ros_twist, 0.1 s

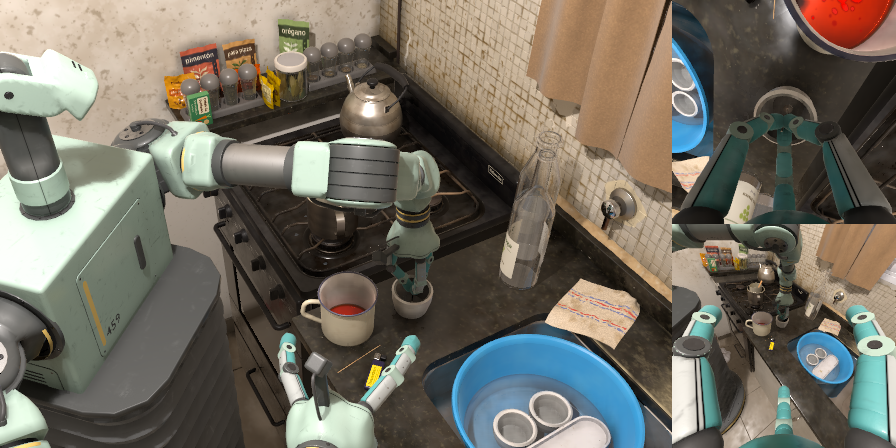R 461 -90 379, -6 94 -33, 95 -5 -31, 142, tips 0 -82 147, 71 41 147, -71 41 147. L 454 364 61, 10 -12 -99, -99 -4 -9, 0, tips 0 6 146, 6 -4 146, -9 -5 146. Camera 591 -574 1072, -22 71 -67, 96 29 0

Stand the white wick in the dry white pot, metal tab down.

right_twist: {linear: {x: 0.000, y: 0.000, z: 0.000}, angular: {x: 0.00, y: 0.00, z: 0.00}}
right_gripper: {position: 0.142}
right_thumb: {thumb_x: 0.000, thumb_y: 0.000, thumb_z: 0.000}
right_index: {index_x: 0.000, index_y: 0.000, index_z: 0.000}
right_middle: {middle_x: 0.000, middle_y: 0.000, middle_z: 0.000}
left_twist: {linear: {x: 0.000, y: -0.001, z: 0.095}, angular: {x: 0.00, y: 0.00, z: 0.00}}
left_gripper: {position: 0.002}
left_thumb: {thumb_x: 0.000, thumb_y: 0.012, thumb_z: 0.000}
left_index: {index_x: 0.012, index_y: -0.011, index_z: 0.001}
left_middle: {middle_x: -0.013, middle_y: -0.012, middle_z: 0.003}
